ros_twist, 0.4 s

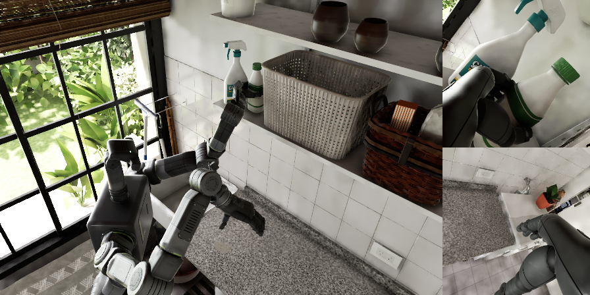R 444 -228 608, 0 0 -100, 100 0 0, 96, tips 15 -12 123, 21 106 124, 4 106 125, -13 107 122, -28 104 102. L 514 301 823, 80 59 -8, 59 -81 -5, 61, tips 14 -11 124, 20 -87 127, 4 -87 126, -13 -87 122, -27 -88 110. Camera 391 -943 1412, -1 82 -58, 100 1 0

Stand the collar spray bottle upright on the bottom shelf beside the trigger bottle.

right_twist: {linear: {x: 0.000, y: 0.000, z: 0.000}, angular: {x: 0.00, y: 0.00, z: 0.00}}
right_gripper: {position: 0.096}
right_thumb: {thumb_x: 0.000, thumb_y: 0.000, thumb_z: 0.000}
right_index: {index_x: 0.000, index_y: 0.000, index_z: 0.000}
right_middle: {middle_x: 0.000, middle_y: 0.000, middle_z: 0.000}
right_ring: {ring_x: 0.000, ring_y: 0.000, ring_z: 0.000}
right_little: {little_x: 0.000, little_y: 0.000, little_z: 0.000}
left_twist: {linear: {x: 0.000, y: 0.002, z: -0.010}, angular: {x: 0.00, y: 0.00, z: 0.00}}
left_gripper: {position: 0.046}
left_thumb: {thumb_x: 0.000, thumb_y: 0.000, thumb_z: 0.000}
left_index: {index_x: 0.000, index_y: 0.000, index_z: 0.000}
left_middle: {middle_x: 0.000, middle_y: 0.000, middle_z: 0.000}
left_ring: {ring_x: 0.000, ring_y: 0.000, ring_z: 0.000}
left_little: {little_x: 0.000, little_y: 0.000, little_z: 0.000}
